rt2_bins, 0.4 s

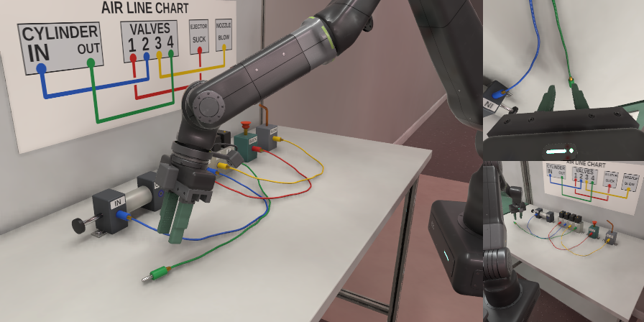R 672 252 65, 23 25 -94, -74 67 0, 32. Camera 423 852 419, 19 -92 -33, -98 -20 0

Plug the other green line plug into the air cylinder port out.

0 129 154 118 128 128 143 180
